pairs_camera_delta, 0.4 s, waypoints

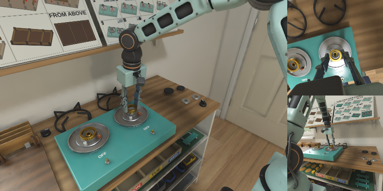R -54 38 685, -6 78 62, 77 -36 53, 47. Base. Camera 1291, -2 -85 -53

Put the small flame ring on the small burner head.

position x=+0 y=+4 z=+0 rotation rx=-0.2 ry=-0.1 rz=+0.1 grip=-9 | base forward=+0 left=+0 turn_left=+0.0
